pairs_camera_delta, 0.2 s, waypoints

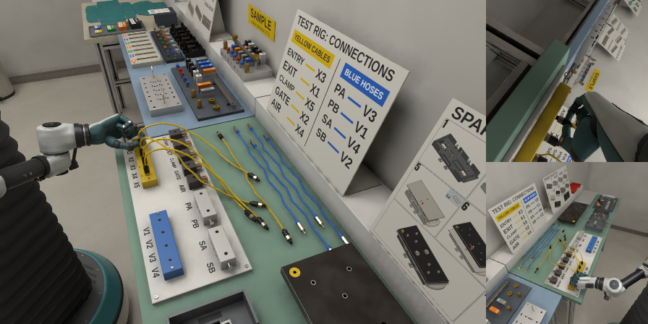R -283 -56 953, 95 30 -5, 23 -60 77, 1, tips 18 36 106, 19 58 108, 7 45 62, -10 43 56, -22 41 51. Base. Camera 1480, 0 -77 -64

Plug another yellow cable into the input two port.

position x=+0 y=+2 z=+1 rotation rx=-0.1 ry=+0.0 rz=+0.1 grip=-1 thumb thumb_x=+2 thumb_y=+20 thumb_z=-13 index index_x=+4 index_y=-21 index_z=-15 middle middle_x=+0 middle_y=+0 middle_z=+0 ring ring_x=+0 ring_y=+0 ring_z=+0 little little_x=+0 little_y=+0 little_z=+0 | base forward=+0 left=+0 turn_left=+0.0
